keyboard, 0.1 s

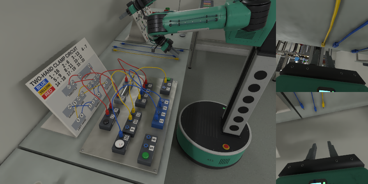R -109 433 1309, -78 59 23, -29 0 -96, 39. L 267 643 1159, 77 59 -24, 29 0 96, 22. Base. Camera 684, 0 65 76, 100 1 0

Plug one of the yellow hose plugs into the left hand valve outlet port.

L> f5
